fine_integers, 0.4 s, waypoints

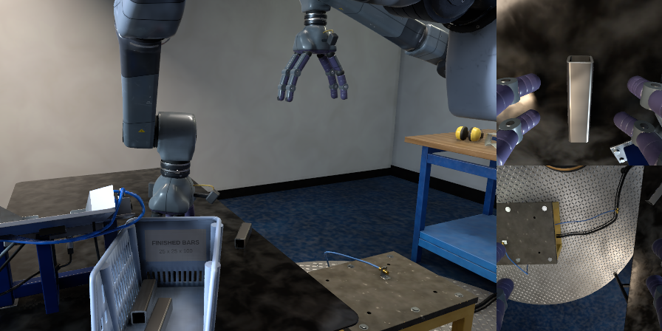R 563 90 1142, 0 0 -100, 0 100 0, 151, tips 22 -87 176, 22 87 176, -22 87 176, -22 -87 176. L 416 535 824, 4 8 -100, -86 51 0, 92, tips 22 60 176, 22 -51 176, -22 -55 176, -22 50 176. Camera -373 718 1210, 88 -41 -23, -42 -91 0
56292,8953,114180,-9,-31411,9,15130,2211,-8742,17600,2211,8720,17607,-2211,8720,17607,-2211,-8721,17606,41614,53540,82442,-15226,26573,717,9160,2211,6011,17632,2211,-5068,17602,-2211,-5468,17641,-2211,5038,17593

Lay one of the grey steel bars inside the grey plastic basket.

56290,8954,114181,-12,-31419,8,15130,2211,-8740,17601,2211,8720,17607,-2211,8720,17607,-2211,-8720,17607,41428,53627,82442,-15231,26577,705,6063,2211,4541,17629,2211,-3244,17606,-2211,-3586,17641,-2211,3212,17597
